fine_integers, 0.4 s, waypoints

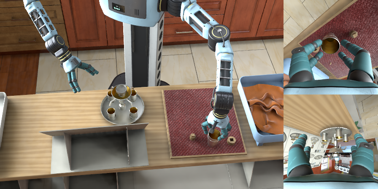R 454 -78 111, 16 69 -71, -97 22 0, 112, tips 19 -66 131, 19 66 131, -19 66 131, -19 -66 131. L 508 564 105, 0 0 -100, -14 -99 0, 44, tips 19 32 130, 19 -29 130, -19 -29 130, -19 29 130. Base. Camera 1494 602 1525, -58 -22 -78, -36 93 0
45380,-7805,11071,-15296,19157,6295,11170,1858,-6593,13112,1857,6575,13119,-1857,6576,13119,-1857,-6580,13117,50797,56388,10526,31323,-2276,-66,4445,1864,3173,13038,1857,-2892,13044,-1857,-2906,13024,-1857,2899,13007,0,0,0

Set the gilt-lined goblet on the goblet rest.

45378,-7813,11070,-15292,19155,6299,11170,1858,-6583,13117,1857,6567,13123,-1857,6567,13123,-1857,-6567,13123,50618,56460,8490,31339,-2159,54,5365,1865,3500,13068,1857,-3496,13056,-1857,-3546,13066,-1857,3540,13050,-6,5,0
